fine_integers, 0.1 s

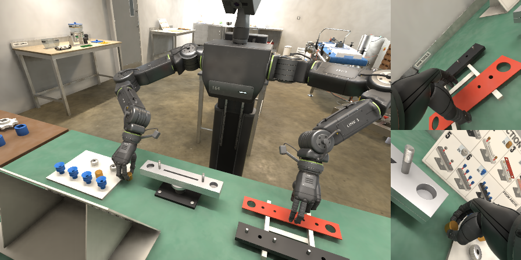R 553 -237 26, 0 0 -100, 100 -2 0, 17, tips 13 25 104, 20 54 105, 6 54 105, -8 34 49, -18 33 44. L 507 298 50, 0 -1 -100, -100 0 0, 66, tips 13 0 104, 20 -79 105, 5 -79 105, -8 -34 56, -18 -33 50. Base. Camera 1001 158 537, -82 -29 -50, -36 93 5
55344,-23689,2616,22442,21960,25,1671,1294,2461,10380,1959,5352,10496,556,5431,10482,-776,3350,4880,-1764,3287,4428,50652,29759,5034,22203,-22192,96,6620,1273,11,10443,1984,-7867,10544,522,-7871,10529,-841,-3378,5580,-1775,-3294,5031,0,0,0

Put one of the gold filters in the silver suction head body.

55167,-23388,5447,22441,21959,26,202,1407,4162,9787,1814,4455,10204,523,4549,10097,-876,3450,4780,-1764,3387,4328,50649,29760,5038,22205,-22195,92,6594,1280,28,10440,1977,-7819,10536,519,-7931,10526,-855,-3421,5523,-1735,-3277,5040,0,-1,0
